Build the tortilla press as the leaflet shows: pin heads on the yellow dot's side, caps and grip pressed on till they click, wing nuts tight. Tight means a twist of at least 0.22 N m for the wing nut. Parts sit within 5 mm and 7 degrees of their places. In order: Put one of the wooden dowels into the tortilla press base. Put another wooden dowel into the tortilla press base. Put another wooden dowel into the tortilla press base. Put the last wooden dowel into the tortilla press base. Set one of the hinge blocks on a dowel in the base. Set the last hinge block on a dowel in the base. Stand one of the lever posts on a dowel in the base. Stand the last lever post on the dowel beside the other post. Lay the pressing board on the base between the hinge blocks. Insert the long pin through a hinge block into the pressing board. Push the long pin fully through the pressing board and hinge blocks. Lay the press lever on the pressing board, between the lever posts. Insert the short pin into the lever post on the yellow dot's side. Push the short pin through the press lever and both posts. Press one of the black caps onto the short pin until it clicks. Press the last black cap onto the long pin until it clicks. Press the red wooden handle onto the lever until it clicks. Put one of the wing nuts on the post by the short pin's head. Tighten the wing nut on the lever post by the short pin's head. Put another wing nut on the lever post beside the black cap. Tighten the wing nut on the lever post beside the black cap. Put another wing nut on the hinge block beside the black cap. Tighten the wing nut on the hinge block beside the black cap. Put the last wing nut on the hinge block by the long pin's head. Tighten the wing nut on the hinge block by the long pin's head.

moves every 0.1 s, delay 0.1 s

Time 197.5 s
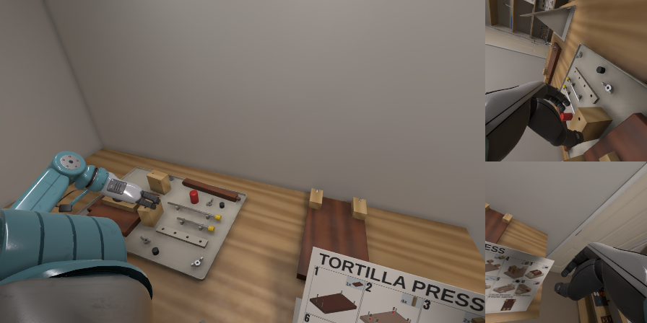C535 R605550253500600500575500566007t515531624i515563625m507544574e616544185 L423625377510586550402500519056t515489625i524417625m506418626e401586292 E549535

L500516511499499501500
L501517511
L501514508
L501511506
L501510506
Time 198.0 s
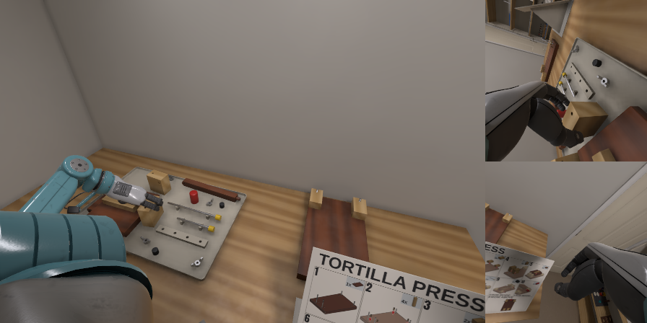C535 R605550253500600500575500566007t515531624i515563625m507544574e616544185 L423632381509587549402500518056t515489625i524417625m506418626e403587296 E549535

L501508505
L501505503t500497500i500503500m500503500
L501502501t500495500i500505500m500506500
Li500505500
Lt500496499i500505500m500506499
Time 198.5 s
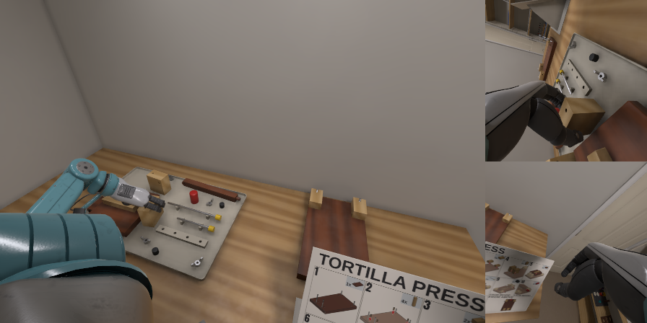C535 R605550253500600500575500566007t515531624i515563625m507544574e616544185 L424635383509587549402500518051t516487625i524420625m506421626e404587298 E549535

Lt500496499i500505500m500506499
Lt499496500i500505500m500505500
Lt499496500i500505500m500504500
Lt500496500i500505500m500499500
Lt500501500i500502500
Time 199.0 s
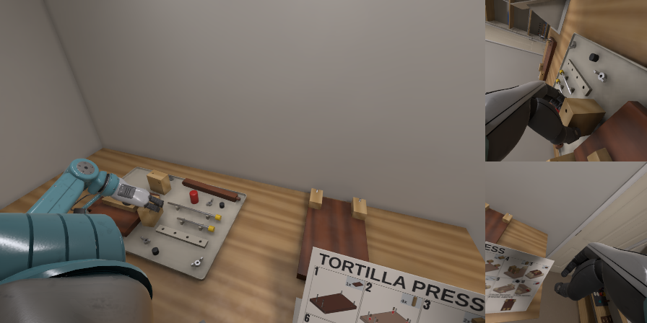C535 R605550253500600500575500566007t515531624i515563625m507544574e616544185 L424635383509587549402500518038t515481624i524428625m506428625e404587298 E549535

Lt501493499i500503499m500504499
Lt501485497i499506498m500508498
L500496500t502479495i499509498m500510497
L500490500
L500482500i499510498m499510497
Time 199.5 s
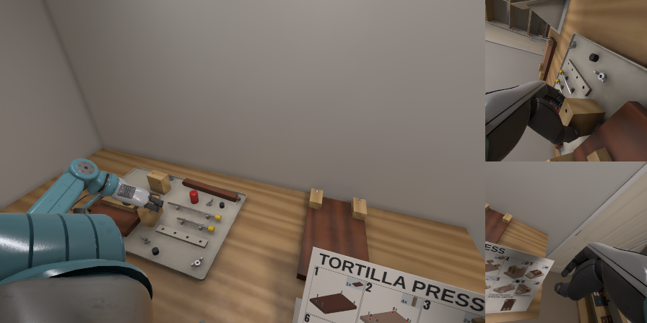C535 R605550253500600500575500566007t515531624i515563625m507544574e616544185 L424635383509587549402500518035t515479624i524429625m507429625e404587298 E549535

L500479500t501481496
L500485500
L500494500
hold
hold
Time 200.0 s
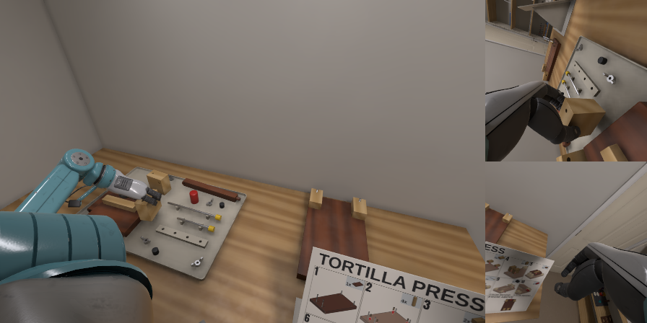C535 R605550253500600500575500566007t515531624i515563625m507544574e616544185 L424628383509587549402500518035t516479624i524429625m506429625e402585298 E549535

L511497496
L523494491
L535492486e498504486
L543490483e498504486
L552487480e500505488
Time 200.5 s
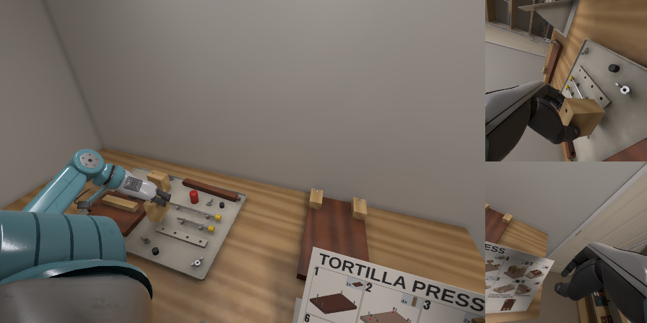C535 R605550253500600500575500566007t515531624i515563625m507544574e616544185 L435625379508587549402499517035t516479624i524429625m506430625e402587294 E549535

L557486478e502505492
L560485478e502504497
L560485478
L560485477500501499500
L560484477
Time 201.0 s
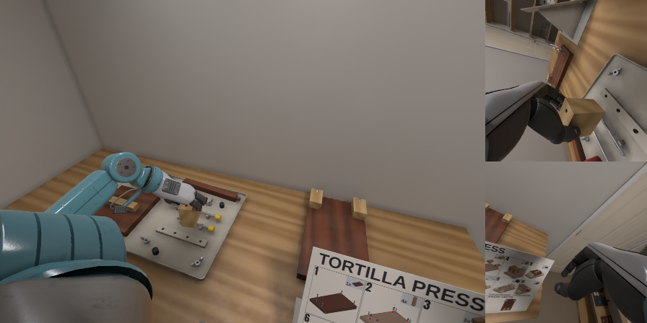C535 R605550253500600500575500566007t515531624i515563625m507544574e616544185 L465618368508587549402499517035t516479624i524429625m506430625e403588291 E549535

L560484477500502499500
L560485477500504499500
L560485478500504499500
L560485478500504500500e524498542
L560485477499504500500t500481495e531498545
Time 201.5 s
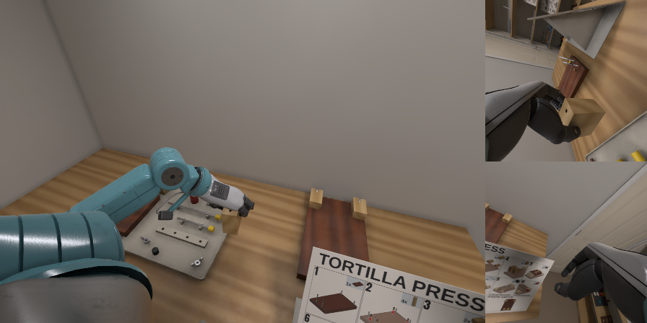C535 R605550253500600500575500566007t515531624i515563625m507544574e616544185 L496610356510586549402499522035t516479624i524429625m506430625e408588305 E549535

L560486477499505499500e539498545
L560487478500505499500e549503541
L560487478500504500500e560511533
L561488478499504500500e569516523
L560490478499504499500e571516513
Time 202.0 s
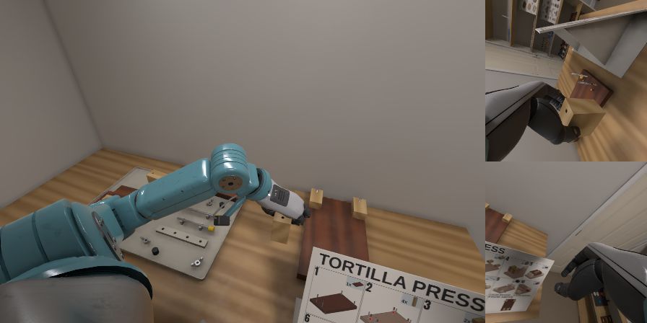C535 R605550253500600500575500566007t515531624i515563625m507544574e616544185 L528603345513587548404499529035t515479624i524429625m506429625e431590327 E549535

L555495479500504499500e563513504
L546500482500504500500e551510499
L530509489
L514515495
L504512498500501499500
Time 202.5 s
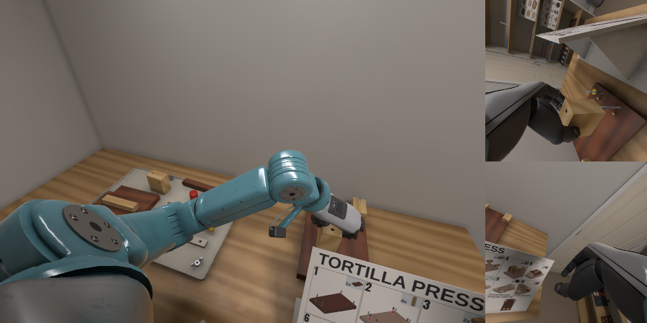C535 R605550253500600500575500566007t515531624i515563625m507544574e616544185 L551604336515587547406499534035t515479624i524429625m506429625e460596329 E549535

hold
L500501500
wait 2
L500499500
L501499500
L502501500
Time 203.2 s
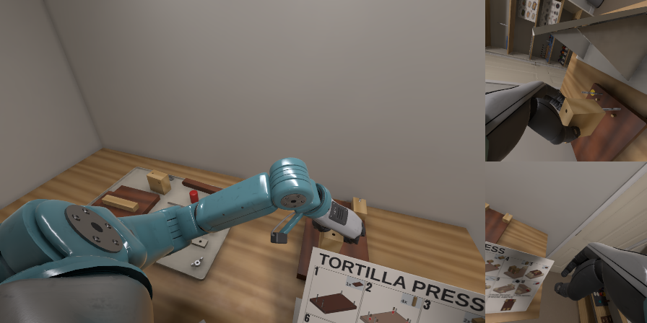C535 R605550253500600500575500566007t515531624i515563625m507544574e616544185 L551606336517587547406499534035t515479624i524429625m506429625e460597328 E549535

L501503500
L500504499
L500504499
L500505500
L500505500
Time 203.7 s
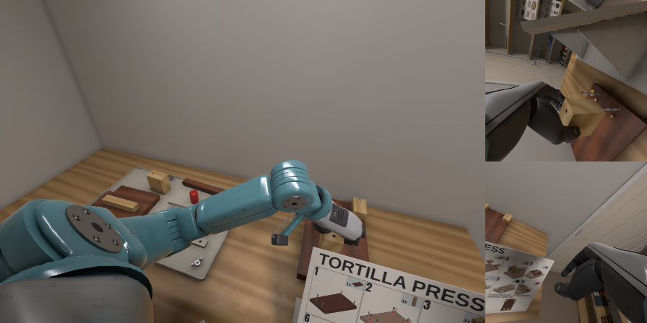C535 R605550253500600500575500566007t515531624i515563625m507544574e616544185 L552608336517587547406499534035t515479624i524429625m506429625e460598328 E549535

hold
hold
hold
L500509500
L500519500
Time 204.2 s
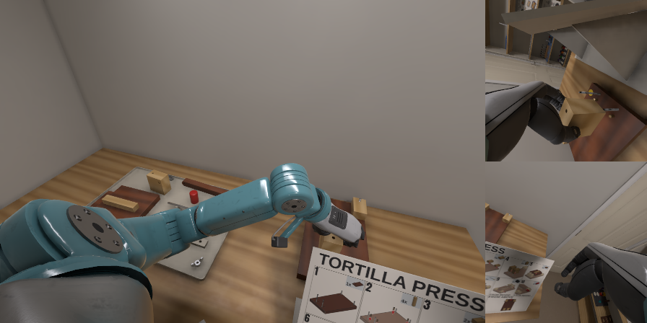C535 R605550253500600500575500566007t515531624i515563625m507544574e616544185 L552609336517587547406499534035t515479624i524429625m506429625e459598327 E549535

L499526500
L499527500
L500524500
L500520500
L500514499
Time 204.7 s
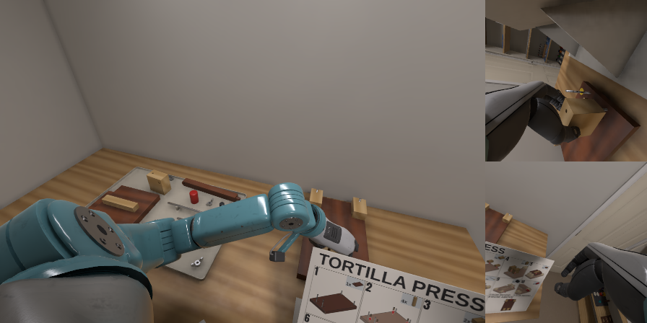C535 R605550253500600500575500566007t515531624i515563625m507544574e616544185 L552621336517587547406499534035t515479624i524429625m506429625e455601323 E549535

L500510500
L500508500
L500507500
L500507499
L500506500
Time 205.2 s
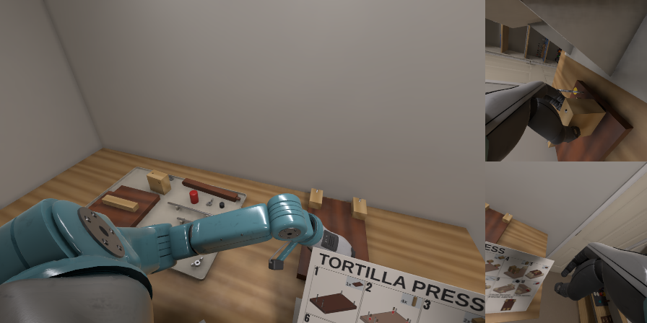C535 R605550253500600500575500566007t515531624i515563625m507544574e616544185 L552627336517587547406499534035t515479624i524429625m506429625e453603322 E549535

hold
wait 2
L500500500t500490498i499505499m500505499
Lt500499500i500501500m500501500
Lt500501500i500499500m500499500
Lt500501500i500498500m500498500
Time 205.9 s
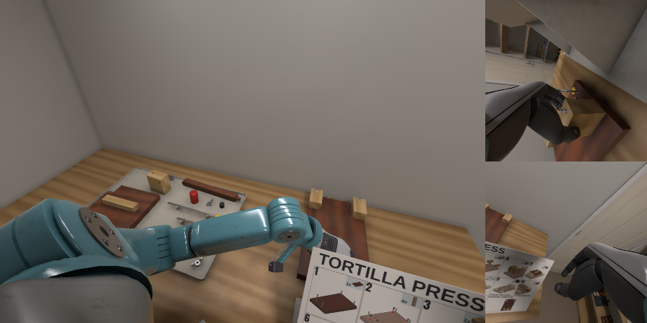C535 R605550253500600500575500566007t515531624i515563625m507544574e616544185 L552629336517587547406499534036t515480624i523429625m506429625e453603321 E549535

Lt500501500i500498500m500498500
Lt500502500i500497500m500497500
Lt500504500i500495500m500495500
hold
Lt500502500m500497500
hold
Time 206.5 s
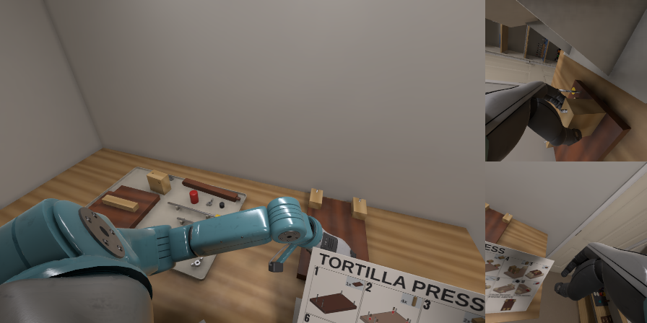C535 R605550253500600500575500566007t515531624i515563625m507544574e616544185 L552629336517587547406499534047t515485624i524423625m506423625e453603321 E549535

L500493500
L500481500
L497472503500497500500t500505500i500494500m500495500
L493471510498491501500t500510500i500489500m500489500
L484476521497483501500t500515500i500485500m500485500
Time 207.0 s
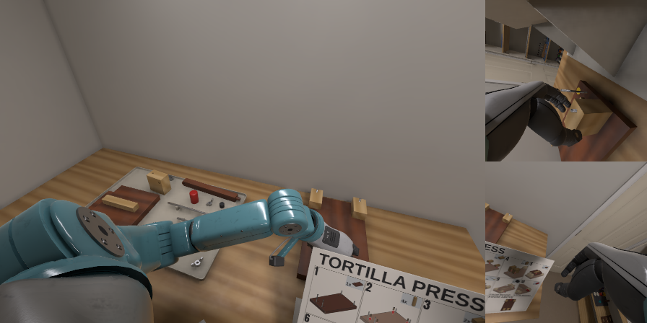C535 R605550253500600500575500566007t515531624i515563625m507544574e616544185 L552622336516587547406500533051t515486624i524421625m506421625e454602323 E549535

L473483534496474501500t500514500i500486500m500486500e494498501
L462491543494467501500e488500498
L456494548494464500500
L453497549494463499500
L451498548495462498500
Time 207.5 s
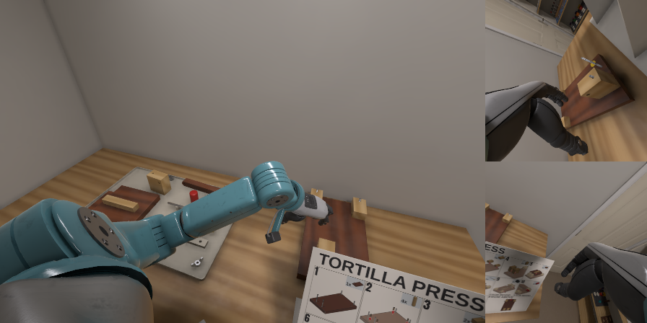C535 R605550253500600500575500566007t515531624i515563625m507544574e616544185 L535614354494591541401500486086t515504624i524403625m506403625e451600324 E549535

L449499547495462498500
L447499546495462497500
L445500545495462496500
L444501543496463496500
L443502542497463496500
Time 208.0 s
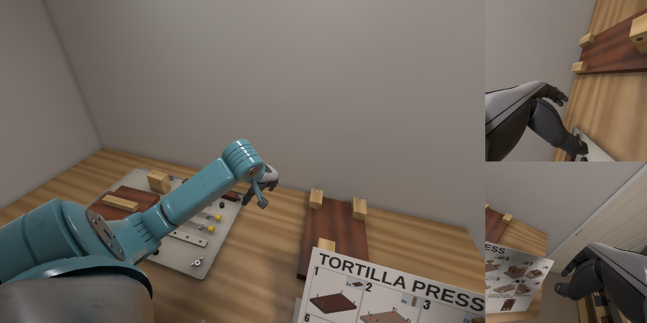C535 R605550253500600500575500566007t515531624i515563625m507544574e616544185 L508613377478595521431500427086t515504624i524403625m506403625e443599323 E549535

L442502541498462495500
L441502539499462494500
L439502538499463494500
L438502536500463495500
L438503535501462495500
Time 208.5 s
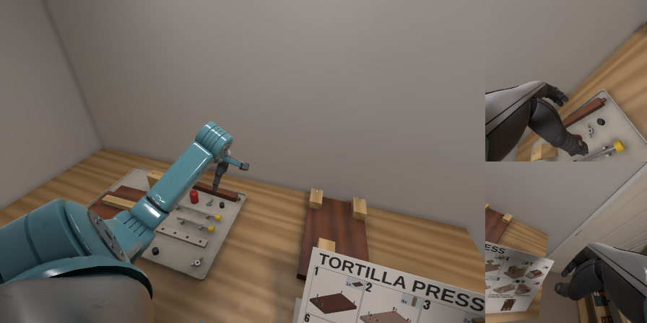C535 R605550253500600500575500566007t515531624i515563625m507544574e616544185 L478614397481598501492500400086t515504624i524403625m506403625e440598324 E549535

L437504533502462495500
L436504530503463495500
L435505527504463495500
L434506525504463496500
L438509521505465497500
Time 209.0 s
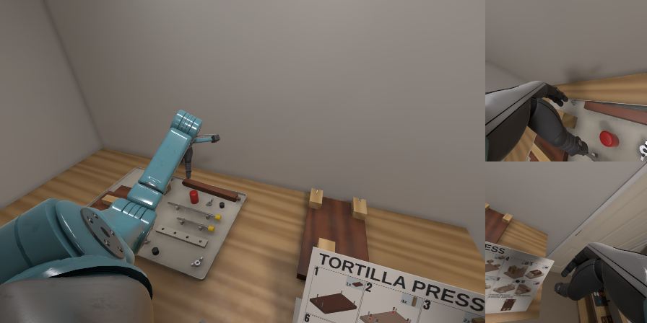C535 R605550253500600500575500566007t515531624i515563625m507544574e616544185 L445616413493600495556499417086t515504624i524403625m506403625e441593329 E549535

L444512515505468497500
L458516509504475498500
L475519505503484500500
L489518502502491501500
hold
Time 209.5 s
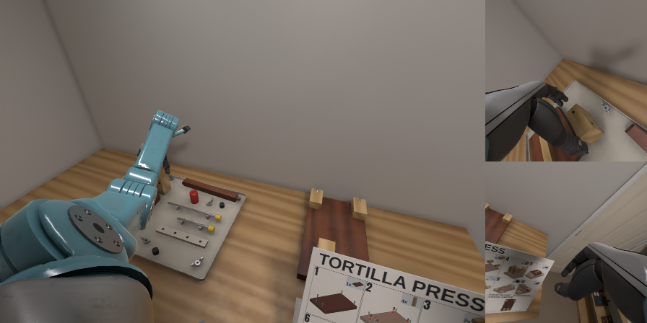C535 R605550253500600500575500566007t515531624i515563625m507544574e616544185 L421623420501600499589499454086t515504624i524403625m506403625e442585336 E549535

hold
hold
hold
L499509501
L497516502
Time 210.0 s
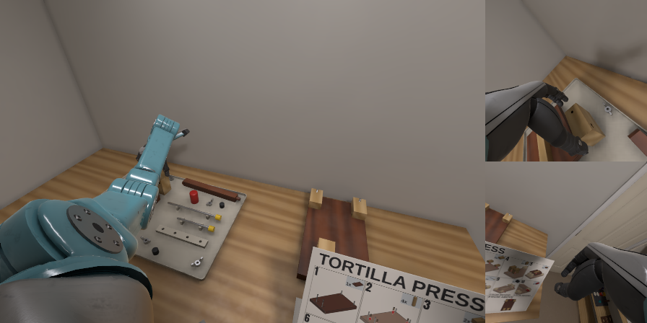C535 R605550253500600500575500566007t515531624i515563625m507544574e616544185 L420625420500600501590500457086t515504624i524403625m506403625e443585336 E549535

L498517502
L499513501
L500512500
L500510500
L500508500
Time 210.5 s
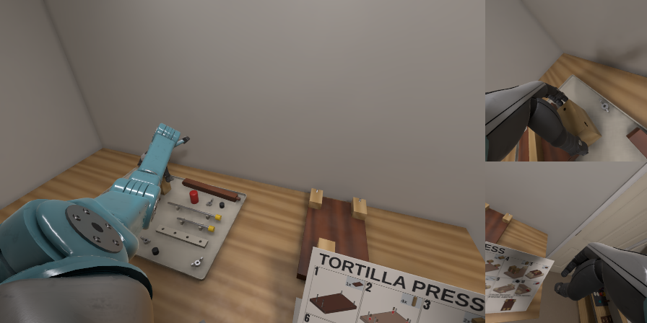C535 R605550253500600500575500566007t515531624i515563625m507544574e616544185 L419633420500600500590500457086t515504624i524403625m506403625e444585336 E549535

L500505500t501497500i500502500m500503500
Lt501495500i500505500m500505500
Lt500495500
Lt500495500i500504500m500505500
Lt500495500i500505500m500505500
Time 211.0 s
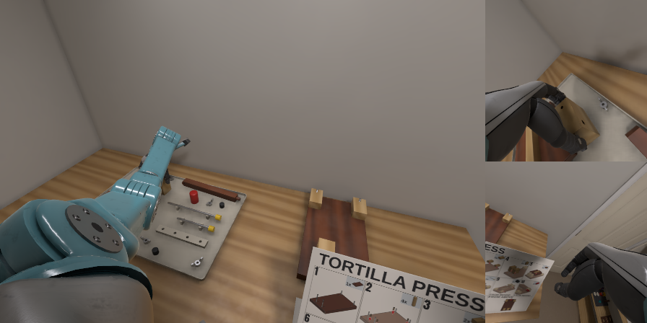C535 R605550253500600500575500566007t515531624i515563625m507544574e616544185 L419635420500600500590500457076t515499624i524407625m506407625e444585336 E549535

Lt500495500m500505500
Lt500495500i500504500m500505500
Lt500501500i500505500m500505500
Lt500501500i501500500m501500500
Lt500492500i500502500m500503499
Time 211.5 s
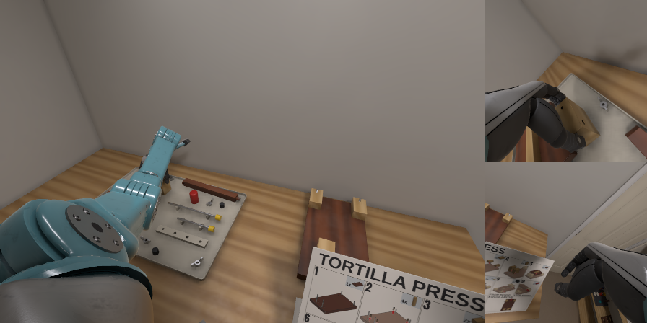C535 R605550253500600500575500566007t515531624i515563625m507544574e616544185 L419635420500600500590500457068t515496624i524413625m506413626e444585336 E549535

L500499500t501482500i500505500m500505499
L500496500t501477499i499509500m500509499
L500490500i499510500m500510499
L500483500i499511500m500511499
L500479500t501480498
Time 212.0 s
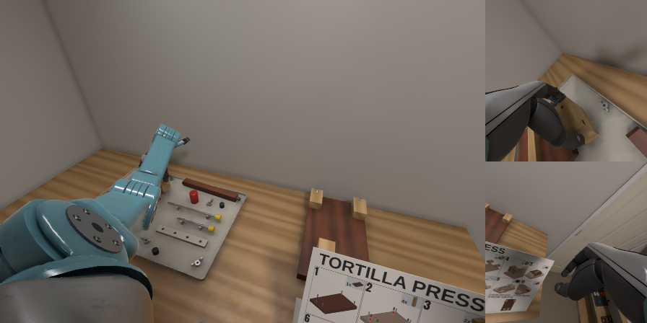C535 R605550253500600500575500566007t515531624i515563625m507544574e616544185 L419632420500600500590500457065t515493625i524413625m507413625e444585336 E549535

L500484500
hold
hold
hold
B502496500
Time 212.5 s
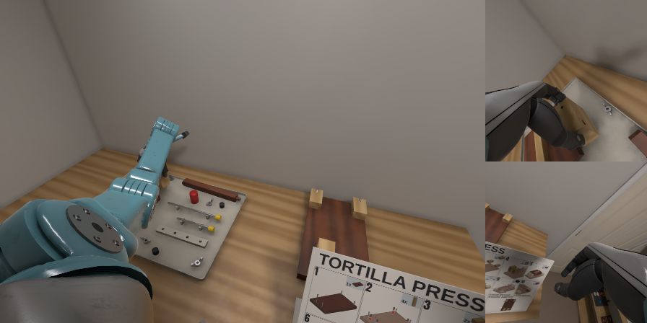C535 R605550253500600500575500566007t515531624i515563625m507544574e616544185 L419627420500600500590500457065t516493625i524413626m507413625e443585336 E549535

B507486499
B512475498
B515470498
B512476499
B505489500
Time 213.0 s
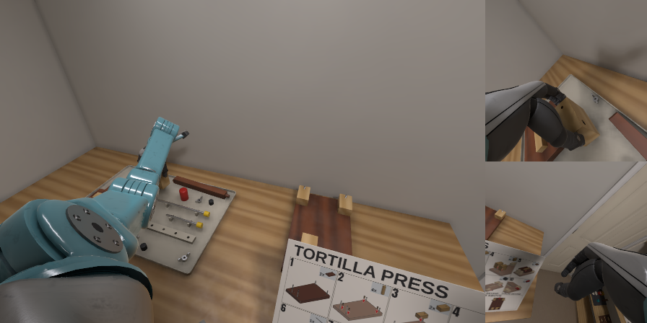C535 R604551254500600500575500566007t515531624i515563625m507544574e614544187 L419627421500600500590500457065t516493625i524413626m507413625e440584337 E549535

hold
hold
hold
hold
hold
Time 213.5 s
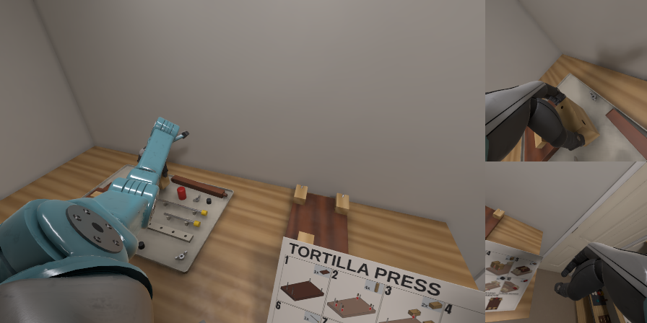C535 R605550253500600500575500566007t515531624i515563625m507544574e616544185 L419627420500600500590500457065t516493625i524413626m507413625e443584336 E549535

hold
hold
hold
hold
L500498500500502500500
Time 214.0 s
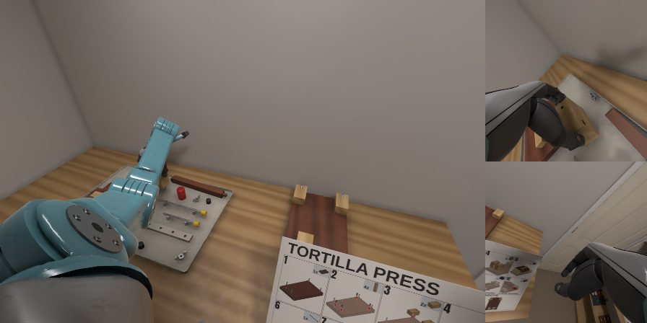C535 R605550253500600500575500566007t515531624i515563625m507544574e616544185 L419627420500600500590500457065t516493625i524413626m507413625e443584336 E549535

L502493498500510500500
L506487496500520500500
L512484492500529500500
L517483489500536500500
L522484487500541500500
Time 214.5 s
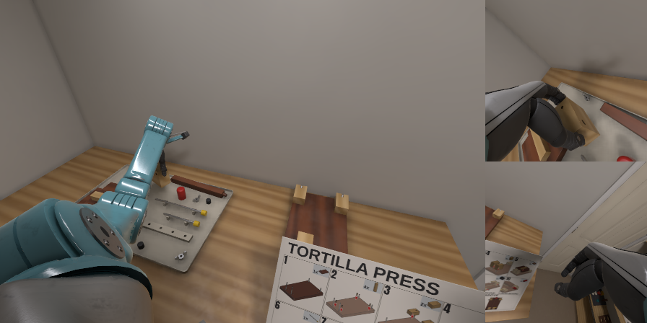C535 R605550253500600500575500566007t515531624i515563625m507544574e616544185 L423622418500600500572500431065t516493625i524413626m507413625e438589331 E549535

L525486485500543500500
L526488484499543500500
L526488484499544500500
L527489484500544499500
L527491483500544499500
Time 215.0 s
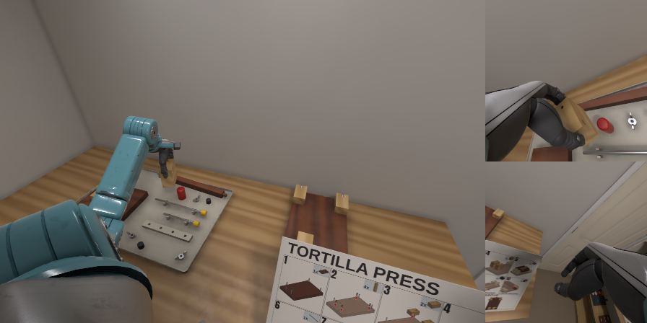C535 R605550253500600500575500566007t515531624i515563625m507544574e616544185 L436616410499600500503500400065t516493625i524413626m507413625e428594320 E549535

L527491483499543499500
L527491484499543499500
L528493484499544499500
L528493484499544499500
L528493483499544499500
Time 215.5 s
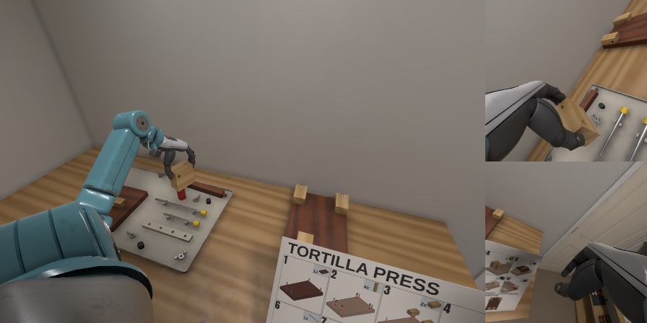C535 R605550253500600500575500566007t515531624i515563625m507544574e616544185 L450612401499600500431500427065t516493625i524413626m507413625e423590320 E549535

L528493483500544499500
L528494483500544500500
L528494483499543500500
L528494483499543500500
L529494484499544499500e513475523
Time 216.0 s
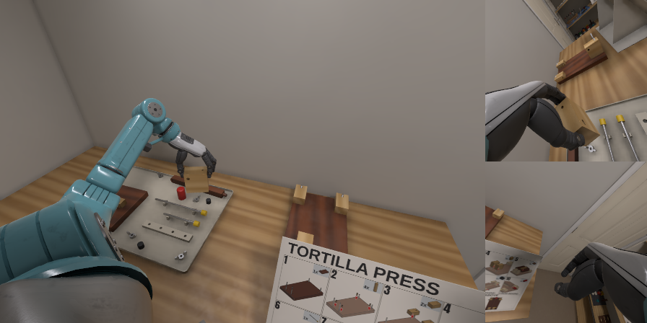C535 R605550253500600500575500566007t515531624i515563625m507544574e616544185 L465609392499600501400499498065t516493625i524413626m507413625e425582329 E549535

L529494483499544500500e512469524
L527494483499543500500e515469522
L526495483499542500500t500479498i500510499m499510498e523475521
L527495483499542500500e529482518
L528496483500543500500e533486517
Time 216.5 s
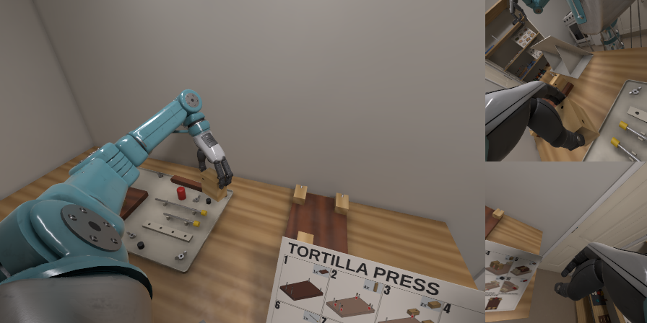C535 R605550253500600500575500566007t515531624i515563625m507544574e616544185 L479606384499600500428499569065t515493625i524414625m506413625e433568341 E549535

L528496483500543500500e533485515
L526496484500540500500e529480513
L524496485500537500500e525476511
L523497485500535500500e525476510
L523497485499535500500e526477507
